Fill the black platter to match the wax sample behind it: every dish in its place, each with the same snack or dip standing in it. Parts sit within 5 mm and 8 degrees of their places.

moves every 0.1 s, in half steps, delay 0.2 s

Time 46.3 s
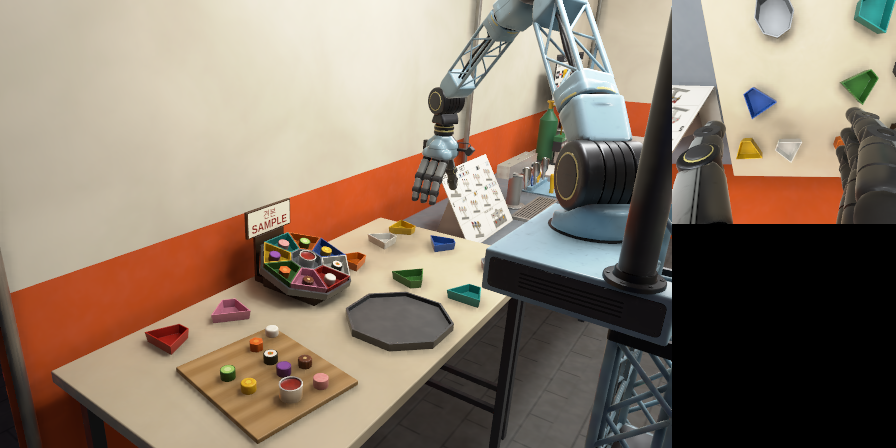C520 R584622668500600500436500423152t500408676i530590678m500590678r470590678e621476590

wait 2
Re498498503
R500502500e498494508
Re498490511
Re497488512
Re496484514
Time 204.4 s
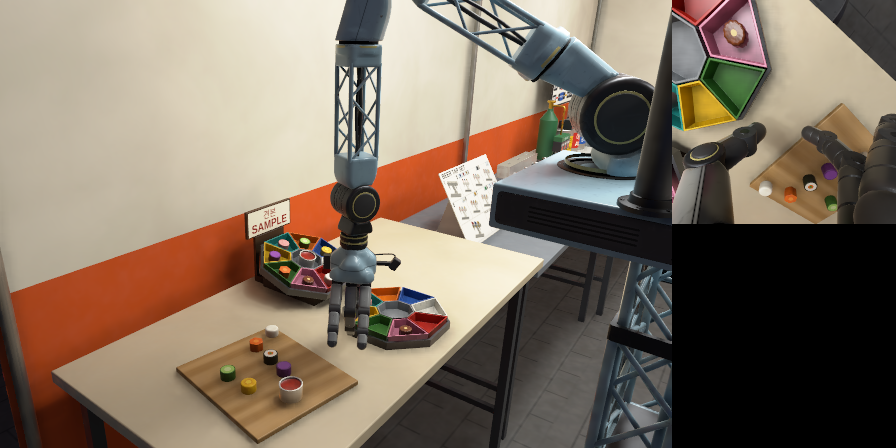C520 R507656523500600497486497401047t500464676i530622659m500534678r470624657e522472527

R428498468500516500500i500502498
R430498469499516502500
R430498469499516502500
R428498468499516502500
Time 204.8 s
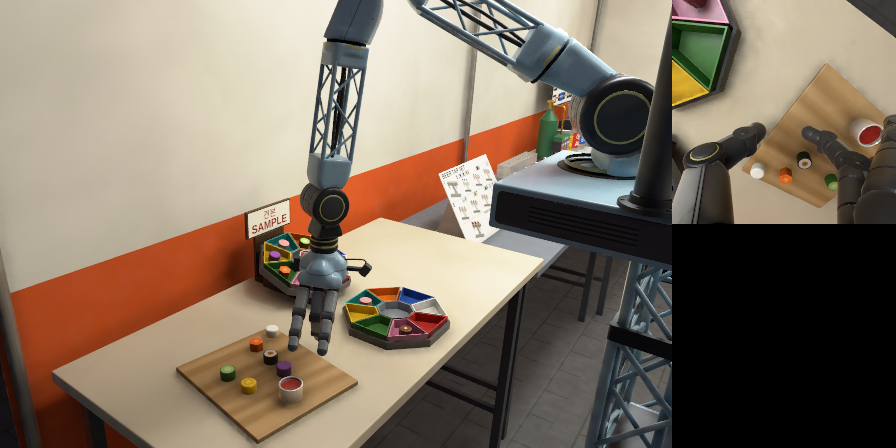C520 R493655517500600498475498403047t500464676i530625657m500534678r470624657e520474526

R425498469500514500500
R426500467500514500500
R428498468499516502500
R430496469499516502500
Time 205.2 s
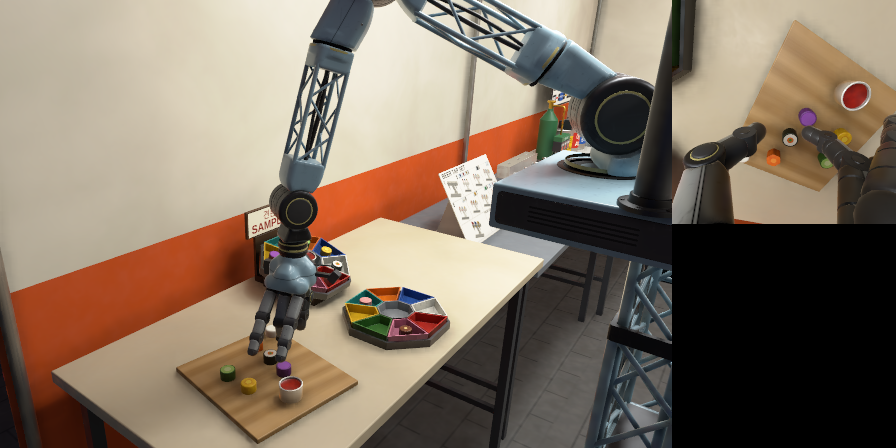C520 R475655509500600497463497407047t500464676i530625657m500534678r470624657e517479523

R430494469499516502500
R428494468499516502500
R430498469502514501500
R438508472502512501500
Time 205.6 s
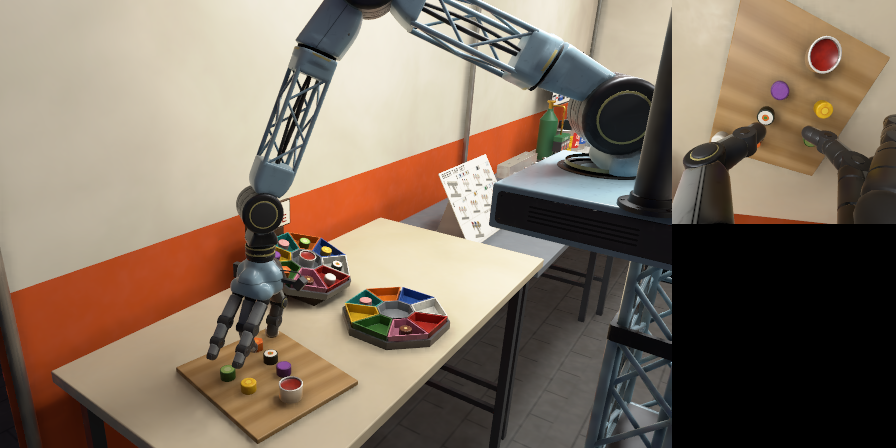C520 R460654502499600497451497413047t500464676i530625657m500534678r470624657e514484519

R453526477499510502500
R472546485499506502500
R486558496
R496558500
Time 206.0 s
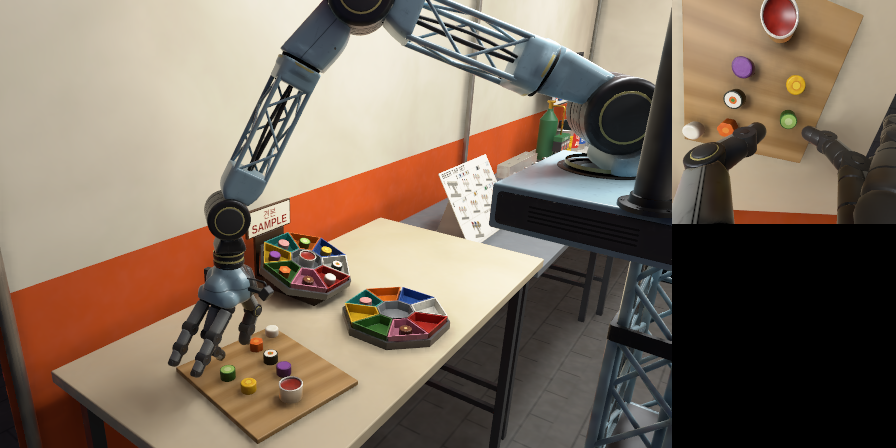C520 R447658497499600497444497417047t500464676i530625657m500534678r470624657e509494515

R500542500
R502524501
hold
R500502500
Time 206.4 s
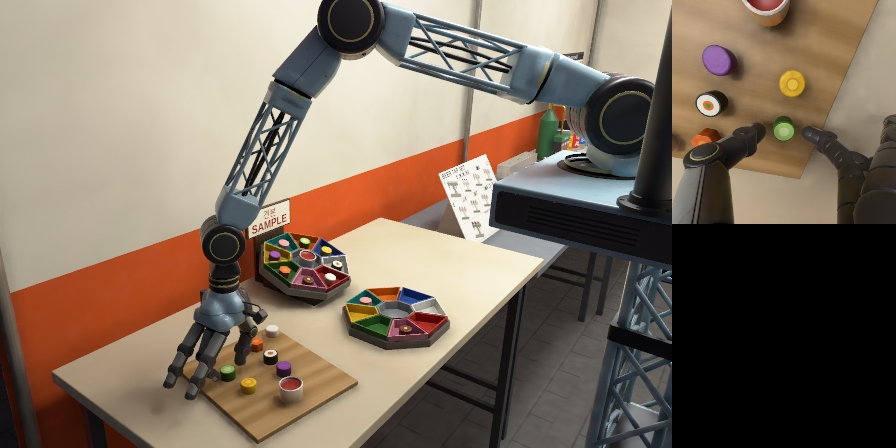C520 R446668496499600498443497418047t500464676i530624657m500534678r470624657e507502514

hold
hold
R502500501
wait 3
Rt500504500m500497500
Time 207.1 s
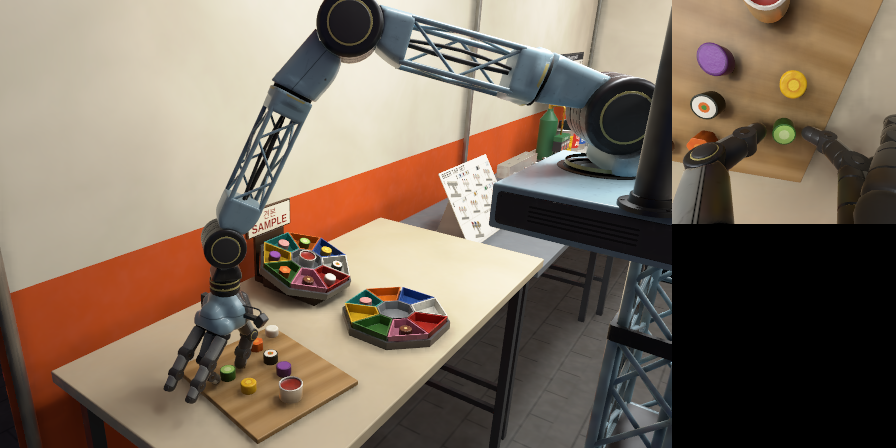C520 R446669496498600498444497418047t500464676i530624657m500534678r470624657e507502514

Rt500507500m500493500
Rt500510500m500490500
Rt500507500m500493500
Rt500504499i500498501m500496499r500499501
Rt500501500i500500499m500499500r500501500
Ri500501499
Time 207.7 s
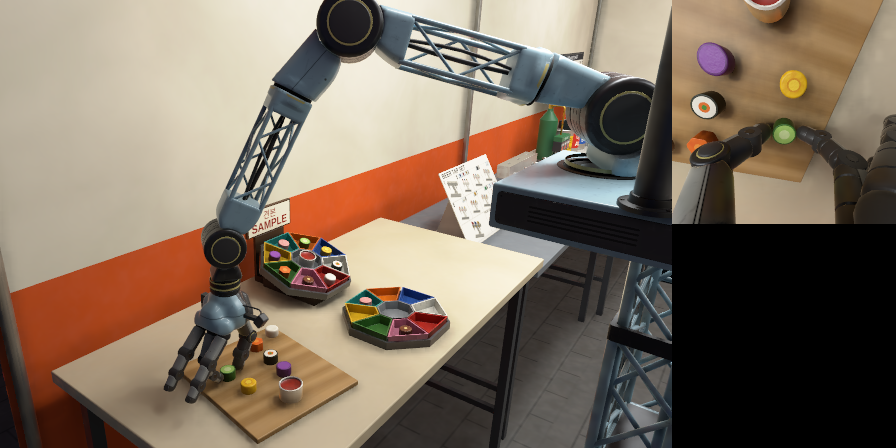C520 R446669496498600498444497418030t500472676i530624657m500526678r470624657e507502514

Rt500503499i500501500m500496499r500499501
Rt500506498i500497503m500491497r500495504
Rt500508498i500493506m500488497r500492506
Ri500493506r500491507
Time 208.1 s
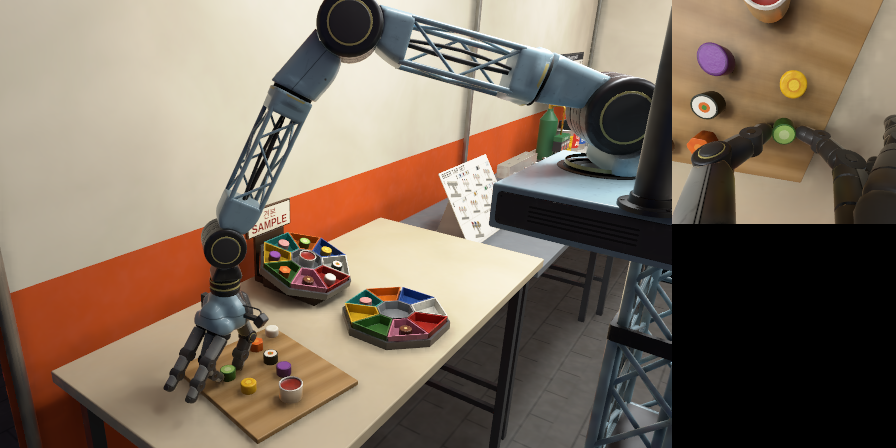C520 R446669496498600498444497418029t500473676i530625657m500525678r470623659e507502514

Ri500492506m500490497r500494505
Rt500507498i500492506r500497502
Ri500492506r500499501
Ri500492505
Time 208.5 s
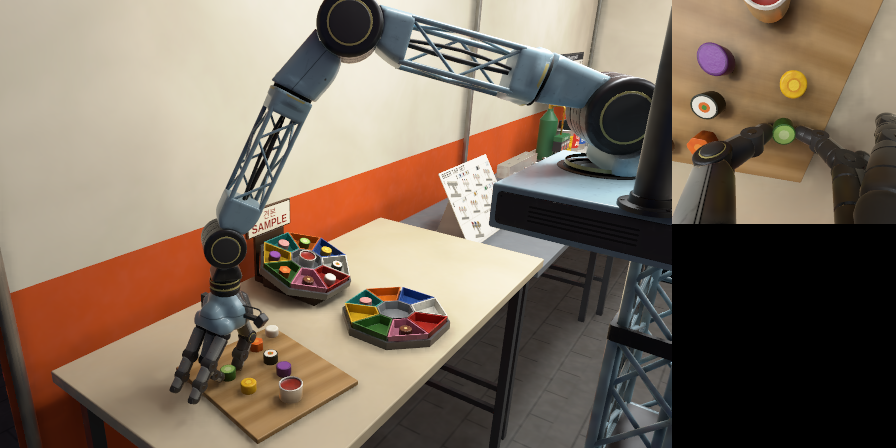C520 R446669496498600498444497418027t500474675i530616664m500524678r470610669e507502514

R500494500i500492505r500497502
R501486498i500492505r500498501
R503472499i500492505
R505458503i500493504r500499501
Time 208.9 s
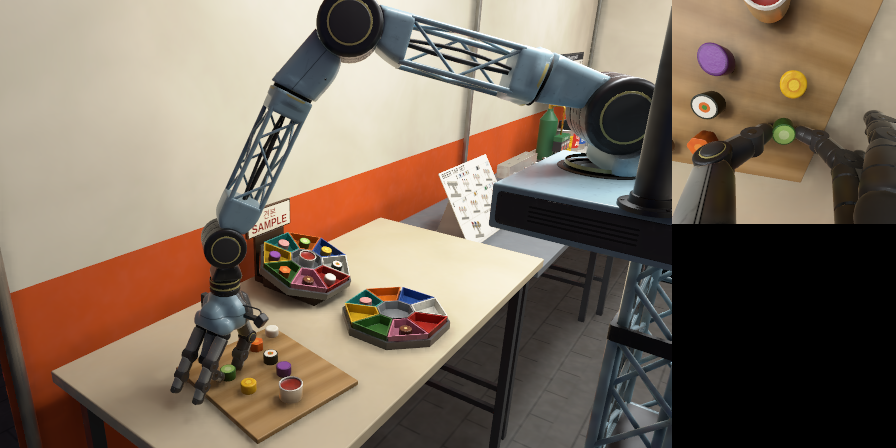C520 R446669496498600498444497418027t500474675i530607670m500524677r470609670e507501514

R513454513500502500500r500497502
R530462527
R544476540500504500500i500498501r500499500
R552492552
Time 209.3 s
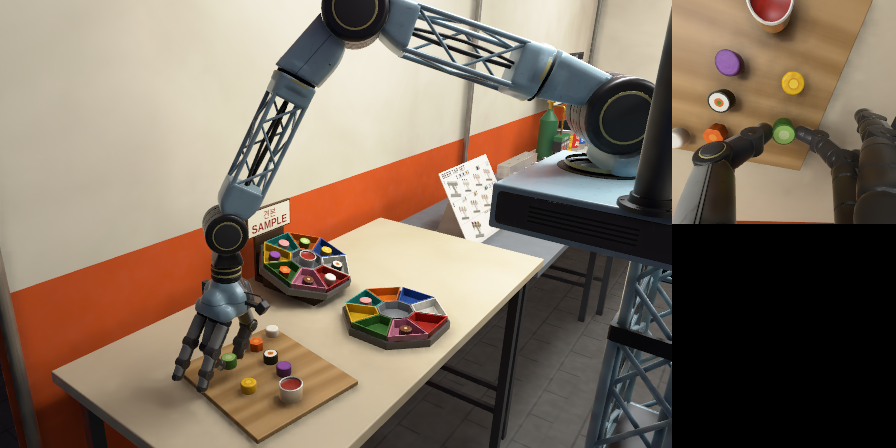C520 R449660498498600498443497418027t500474675i530599675m500524677r470606672e510492516

R557498557499504497500r500499500
R557496560499506497500r500496502
R558494558
R559496557500504500500i500499500r500495503
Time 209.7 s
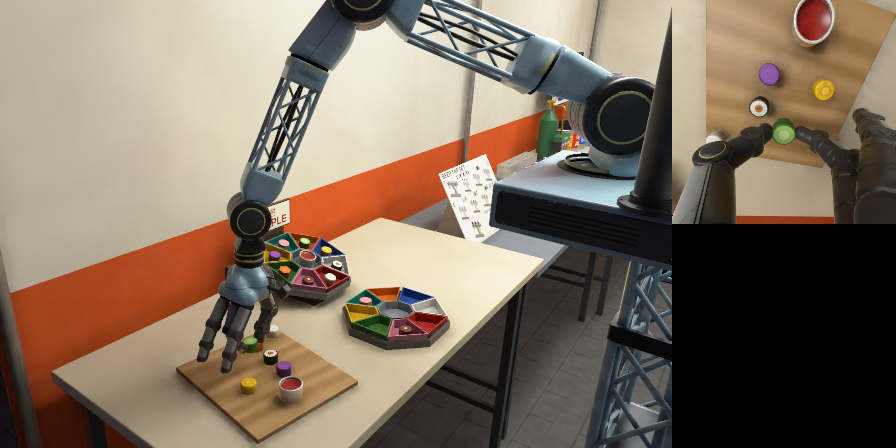C520 R460658509498600497440497420027t500474675i530598675m500524677r470604672e514485523

R560498555500504500500
R560498555501504498500
R559496557501504498500i500498501r500499500
R559498557500504500500
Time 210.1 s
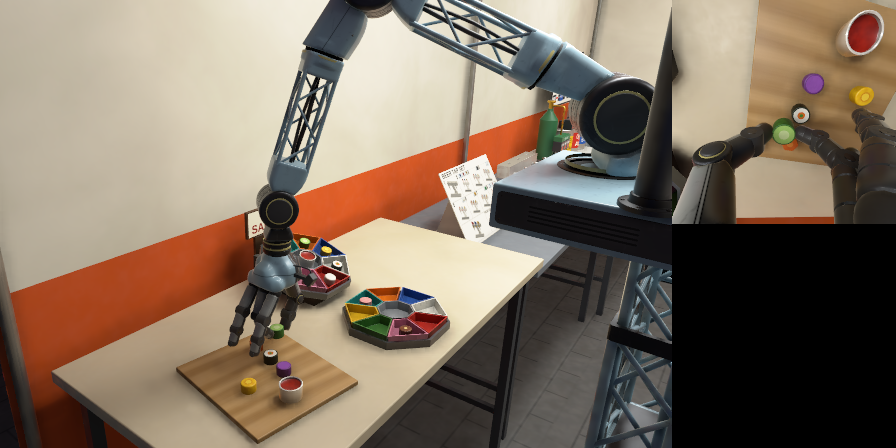C520 R473657522498600498438497422027t500474675i530597676m500524677r470599675e518480531

R558500556500504500500
R556498555501504498500i500499500r500498501
R558498556501504498500
R559496557499504497500
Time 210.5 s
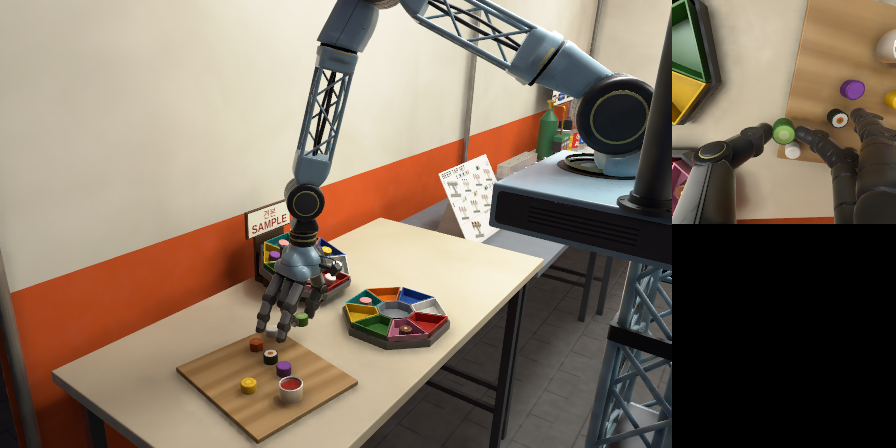C520 R484657532497600498436497423027t500474675i530595677m500524677r470598675e521478537

R558496558498504499500
R557498560500506500500
R557500557
R556498555500504500500
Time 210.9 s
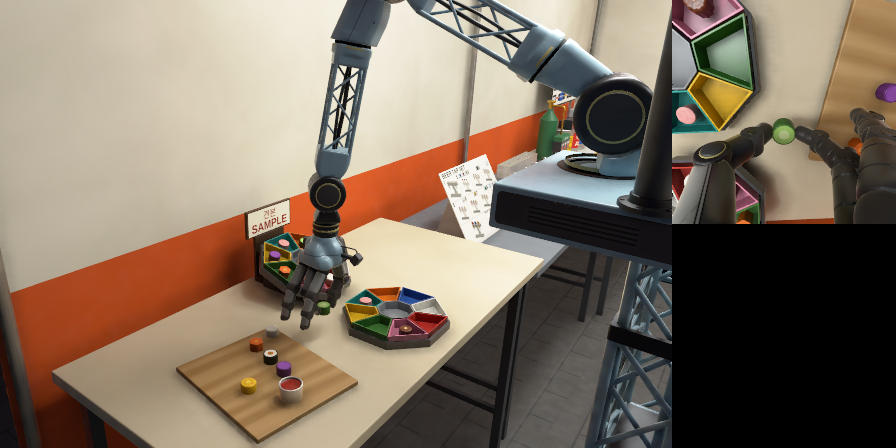C520 R497656545498600498434497425027t500474675i530594676m500524677r470596676e526475547

R557498557500504500500
R561496558501504498500
R559496557501504498500
R558496556500504500500
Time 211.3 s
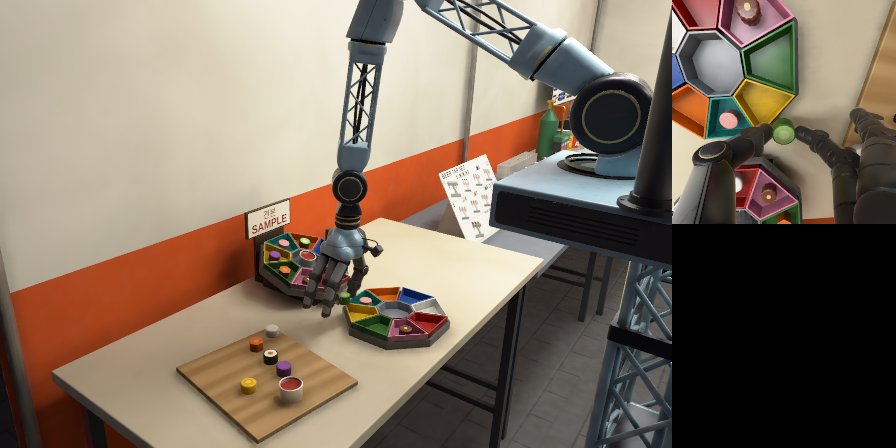C520 R509656558498600498431497428027t500474675i530594676m500524677r470596676e532473557

R558498558500506500500
R558500558
R556502555500504500500
R558500551500504500500
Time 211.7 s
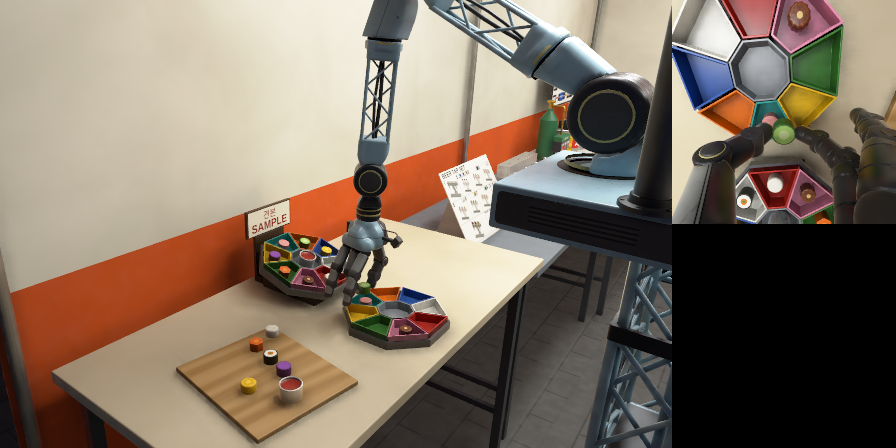C520 R524655572498600498428497430027t500474675i530594676m500524677r470596676e542472570

R553504544500504500500
R537514532
R519522519
R508520510
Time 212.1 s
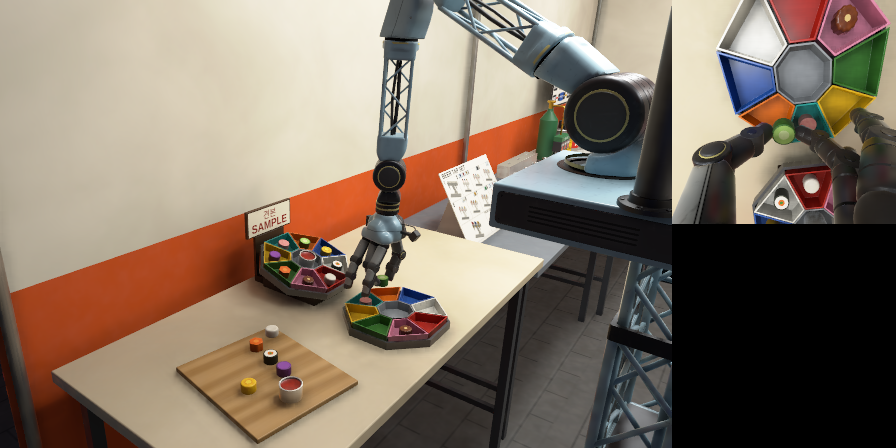C520 R536656582497600498426497432027t500474675i530594676m500524677r470596676e549473579

R505512503
R502504501
hold
R500500500
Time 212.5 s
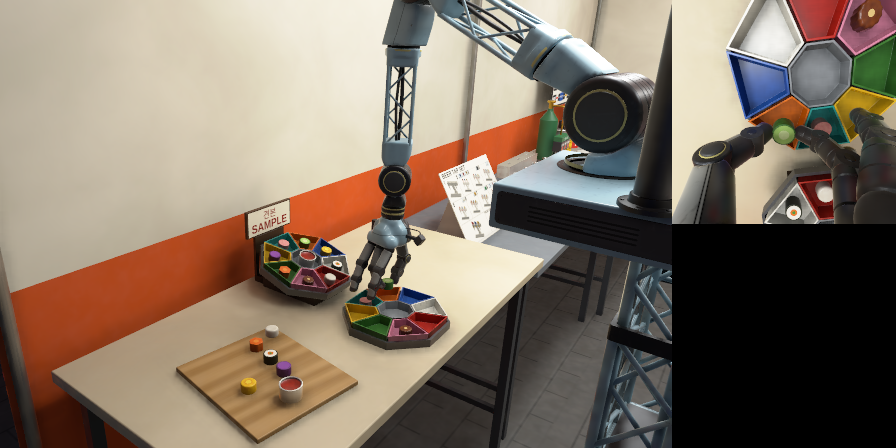C520 R538660584498600498427497432027t500474675i530594676m500524677r470596676e548476580

hold
hold
R500502500
R498506499
R498510499
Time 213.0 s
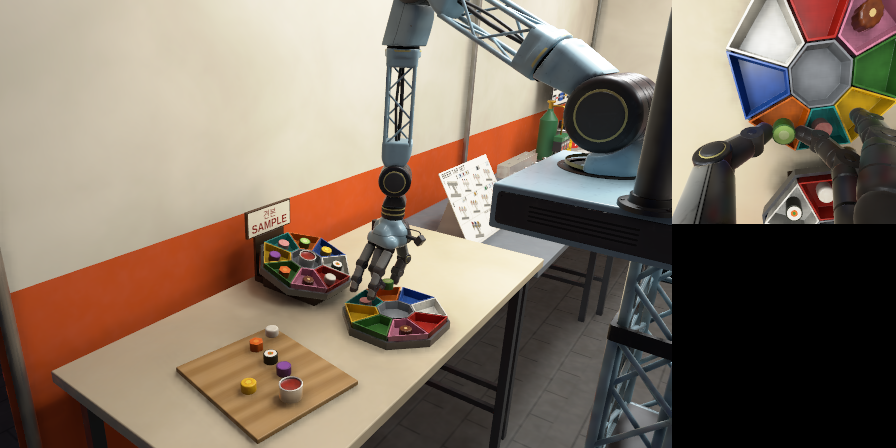C520 R537660584498600498427497432027t500474675i530594676m500524677r470596676e548476580

R498514499
R499516502
R499516502
R500510500
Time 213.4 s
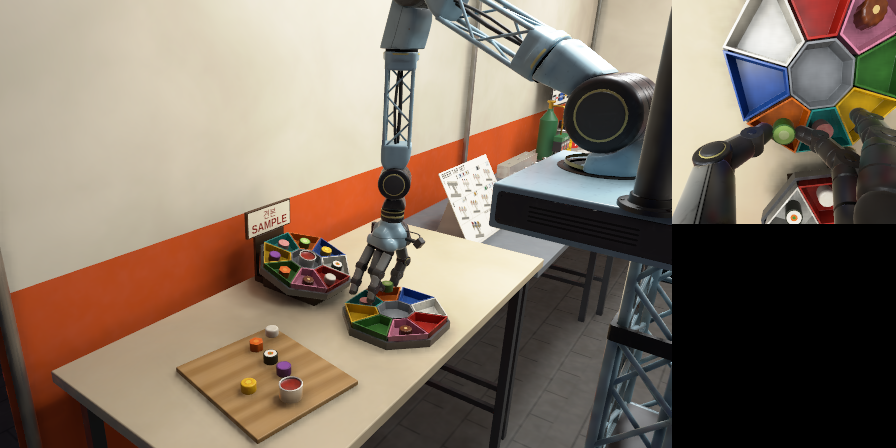C520 R537663584498600498426497432027t500474675i530594676m500524677r470596676e546479581

R501506498
hold
hold
hold
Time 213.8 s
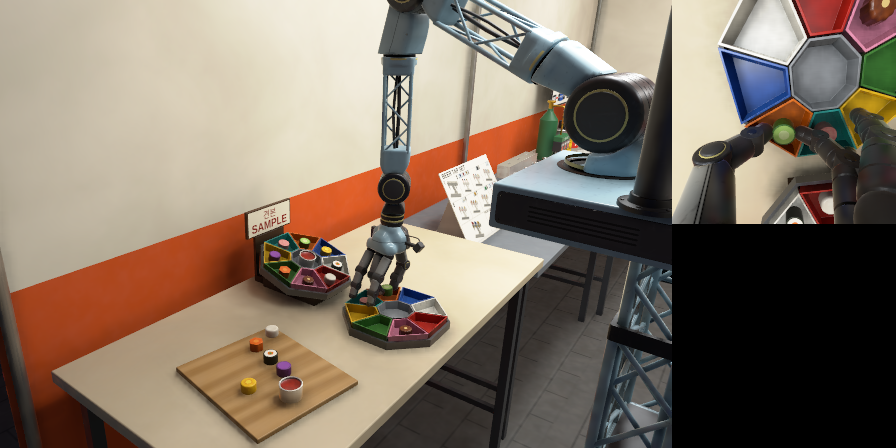C520 R537665584498600498426497432027t500474675i530594676m500524677r470596676e545480581

Rt500504499m500495499
Rt500501500m500499500
Rt500499500m500501500
Rt500499500
Rt500499500m500501500
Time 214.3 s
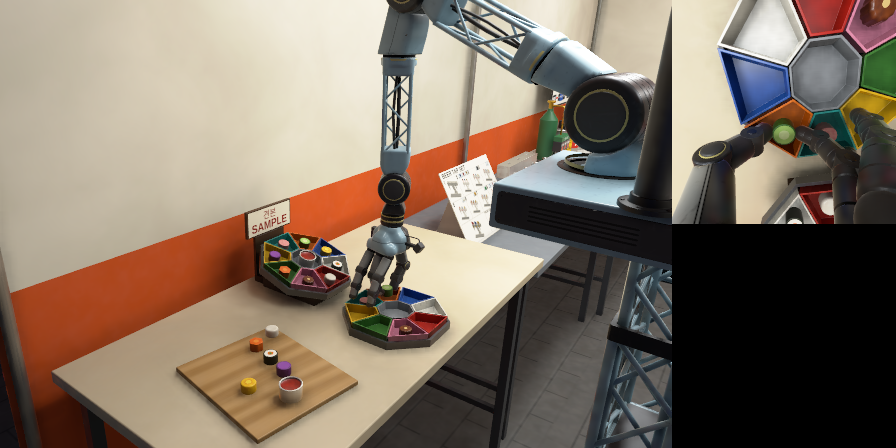C520 R537665584498600498427497432028t500473676i530594676m500525678r470596676e545480581

Rt500498500
Rt500496500m500503500
hold
Ri500511494m500503500r500511494
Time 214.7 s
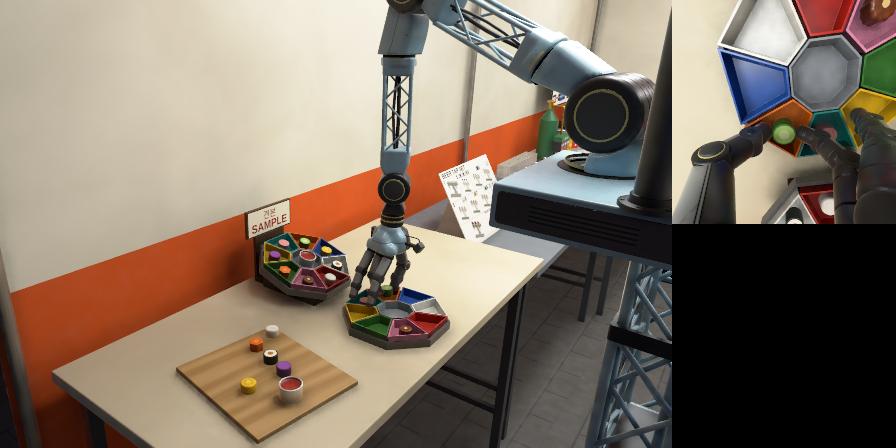C520 R537665584498600498427497432031t500472676i530594676m500526678r470596676e545480581

Ri500517491r500517490
Rt500499500i500517491r500520487
Ri500516490m500501500r500516489
Ri500514489r500513490
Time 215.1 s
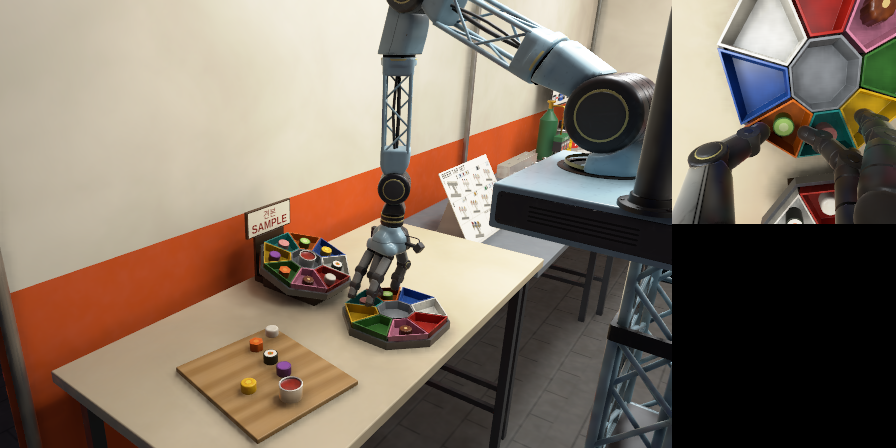C520 R537665584498600498427497432037t500469676i530606670m500529678r470608670e545480581

Ri500511491
Ri500507494r500505496
R500496500
R501488498
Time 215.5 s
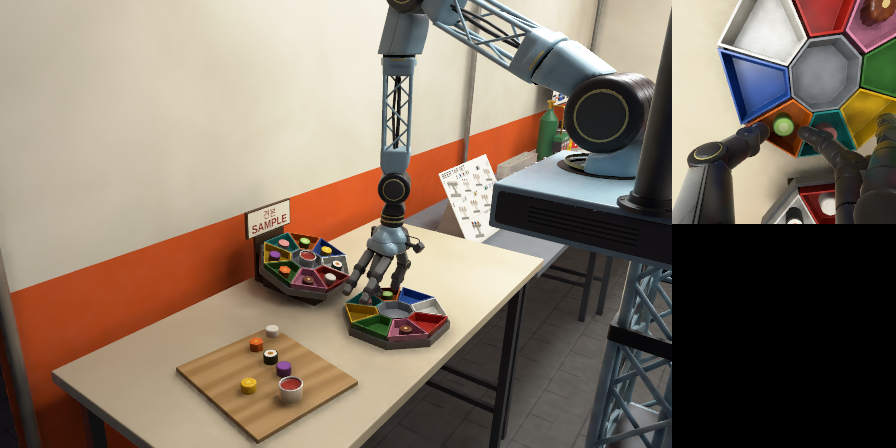C520 R537665584498600498427497432038t500468676i530622659m500530678r470623659e545480581

R499476495t500496500i500501499m500503500
R493464489t500495500m500505500
R480464479
R467476462
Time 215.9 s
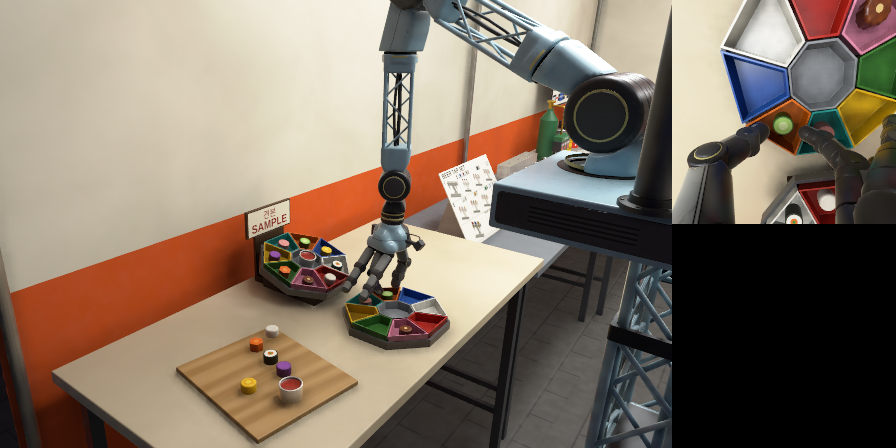C520 R537662583498600498427497432039t500468676i530624657m500530678r470625657e546478580

R456488448
R450494440
R449494437
R451494438
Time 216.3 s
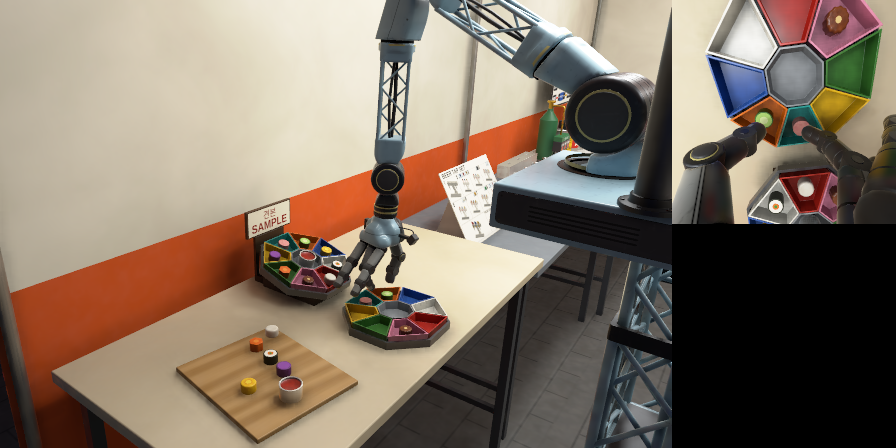C520 R531657576497600498426497432048t500463676i530624657m500535678r470625657e543472572

R450496440
R448496439
R448496439
R448498439
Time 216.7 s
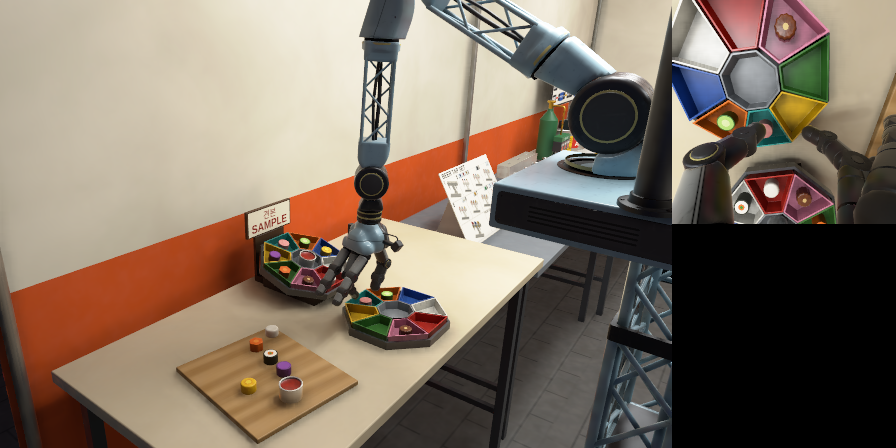C520 R518655560498600498426497432048t500463676i530624657m500535678r470625657e533471557

R450500440
R453500442
R456498441
R455498438
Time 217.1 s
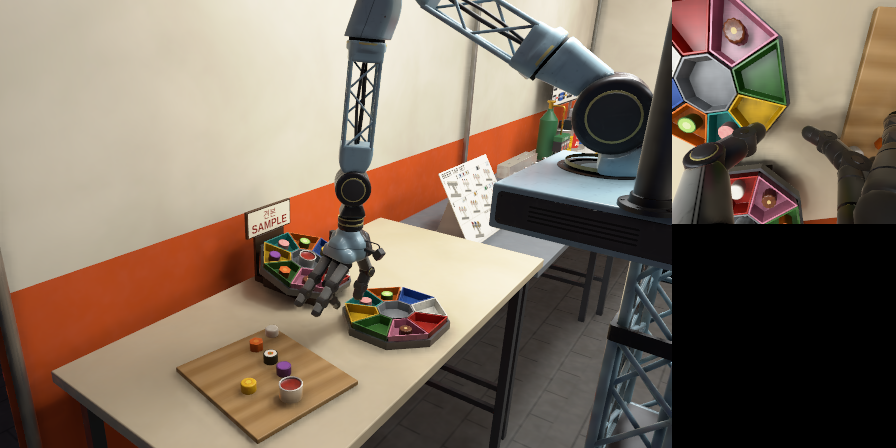C520 R507655547498600498426497432048t500463676i530624657m500535678r470625657e527472545

R454498437
R451498438
R449498437
R450498435
